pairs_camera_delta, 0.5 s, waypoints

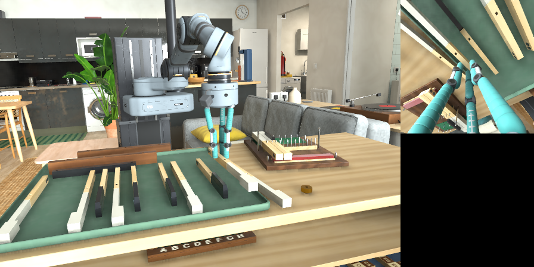R 60 55 851, 4 98 21, -96 9 -25, 20. Base. Camera 303, -4 -98 -21

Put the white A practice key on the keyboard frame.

position x=+19 y=-42 z=+26 rotation rx=-1.2 ry=-31.8 rz=-6.6 grip=-9 | base forward=+0 left=+0 turn_left=+0.0
